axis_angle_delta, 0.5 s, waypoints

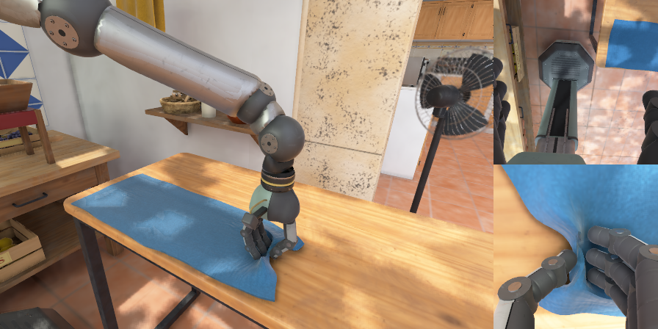R 408 -764 791, 0 2 -100, -1 100 2, 8, tips 0 -8 146, 23 20 147, 0 18 148, -23 18 147. L 481 -62 1329, 0 0 -100, 0 -100 0, 126, tips 0 76 145, 23 -74 147, 0 -74 147, -23 -74 147. Camera 18 -933 1154, 79 47 -39, 52 -86 2

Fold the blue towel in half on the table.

right position: 0.0 -0.2 -0.4; rotation: -0.97 0.23 0.00 0.5; gripper: 0.0; thumb: 0.0 0.4 -0.1; index: 0.0 -0.9 -0.1; middle: 0.0 -0.3 -0.1; ring: 0.0 -0.9 -0.1
left position: 0.0 -0.1 0.0
